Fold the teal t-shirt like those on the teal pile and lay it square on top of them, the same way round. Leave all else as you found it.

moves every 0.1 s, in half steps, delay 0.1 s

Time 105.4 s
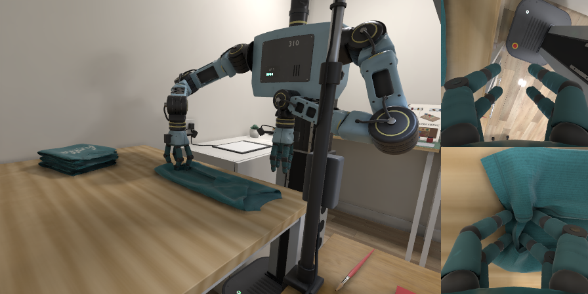C512 R462563463500600500574500432022t519490631i519528631m481513631r481489631e461488537 L553556446500600500545500589035t519526631i519474631m481475631r481525631e601515389

R501504501500500500500t500504500r500498500
R501506501t500505500m500493500r500498500
Rt500505500m500498499
Rt500505500
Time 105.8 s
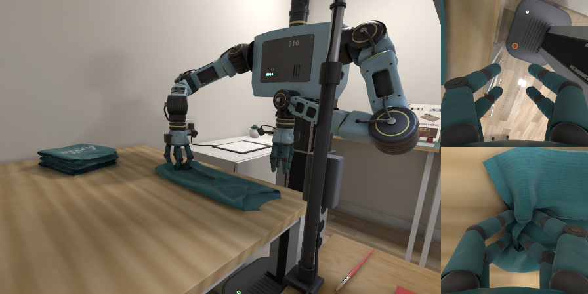C512 R463563463500600499574500432016t519495631i519528631m481510632r481489631e461487537 L553556446500600500545500589035t519526631i519474631m481475631r481525631e601515389

Rt500505497i500490498m500488495r500510496
Rt500515490i500473491m500472484r500526486
Rt500522484i500460481m500460472r500537474
Rt499522484i500462480m500459468r500539471
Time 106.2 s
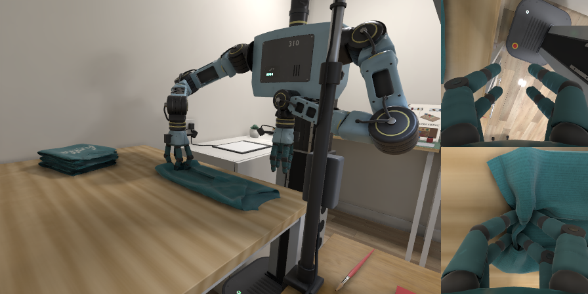C512 R462563463500600499574500432005t519501629i519522629m481508631r481491631e461487537 L553556446500600500545500589035t519526631i519474631m481475631r481525631e601515389

Ri500464480
hold
hold
hold
hold
hold
hold
hold
R501506501
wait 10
R503492500
R504482499
R507472496503500500500
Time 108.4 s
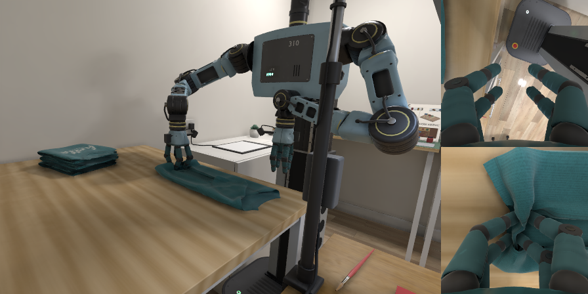C512 R462563463500600500573500432002t519502628i519520629m481508631r481491630e461487537 L553556446500600500545500589035t519526631i519474631m481475631r481525631e601516389

R512466495
R514462492
R516460491
R516458488
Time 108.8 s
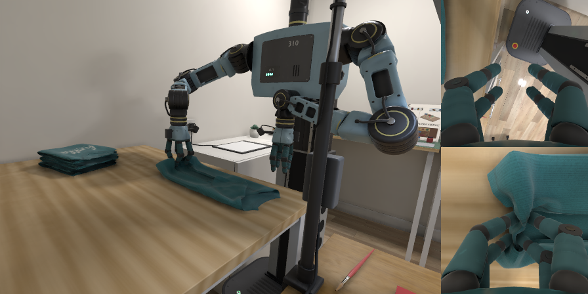C512 R464557462500600500573500432002t519502628i519520629m481508631r481491630e460486536 L553556446500600500545500589035t519526631i519474631m481475631r481525631e601516389

R516456485
R520452481
R525448480
R528446477
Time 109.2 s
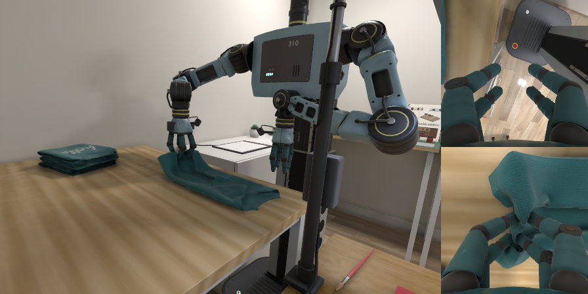C512 R467550459500600500573500432002t519502628i519520629m481508631r481491630e459486534 L553556446500600500545500589035t519526631i519474631m481475631r481525631e601515389

R529446476
R532448473
R534450471
R534454471
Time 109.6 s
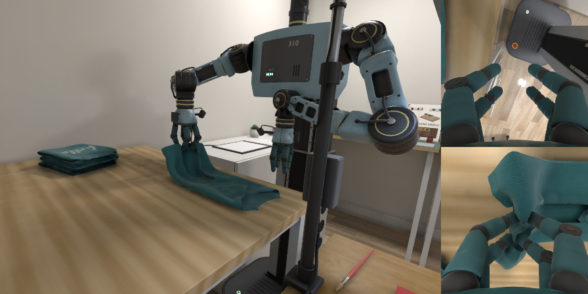C512 R471543456500600501573500432002t519502628i519520629m481508631r481491630e458485532 L553556446500600500545500589035t519526631i519474631m481475631r481525631e601516389

R534458471
R534462471
R532468473
R532470473
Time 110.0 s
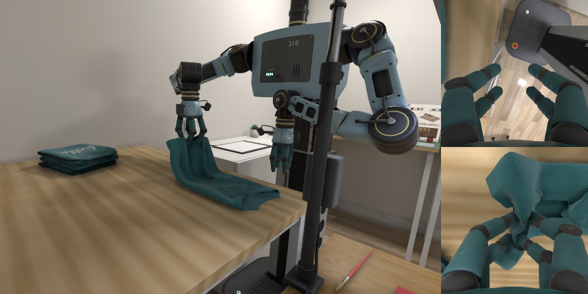C512 R476536451500600501573501432002t519502628i519520629m481508631r481491630e457486524 L553556446500600500545500589035t519526631i519474631m481475631r481525631e601516389

R532472473
R534472471
R532474470
R534476469
